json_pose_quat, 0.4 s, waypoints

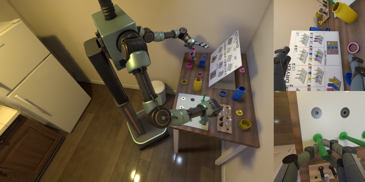R 347 -477 82, 6 16 -99, 65 75 16, 0, tips 0 -7 144, 12 12 146, -12 -1 143. L 640 -38 215, 16 -88 -44, -35 36 -86, 126, tips 0 75 145, 12 -74 147, -12 -74 147. Base. Camera -36 -755 994, 7 63 -77, 90 -37 -23
{"right": {"position": [0.347, -0.477, 0.082], "rotation": [0.001, 0.346, 0.934, 0.086], "gripper": 0.000, "thumb": [0.000, -0.007, 0.144], "index": [0.012, 0.012, 0.146], "middle": [-0.012, -0.001, 0.143]}, "left": {"position": [0.640, -0.038, 0.215], "rotation": [0.026, 0.193, -0.825, 0.530], "gripper": 0.126, "thumb": [0.000, 0.075, 0.145], "index": [0.012, -0.074, 0.147], "middle": [-0.012, -0.074, 0.147]}, "base": [0.000, 0.000, 0.000]}

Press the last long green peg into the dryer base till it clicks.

{"right": {"position": [0.346, -0.478, 0.085], "rotation": [0.001, 0.347, 0.934, 0.085], "thumb": [0.000, 0.007, 0.136], "index": [0.012, -0.010, 0.136], "middle": [-0.012, -0.007, 0.139]}, "base": [0.000, 0.000, 0.001]}
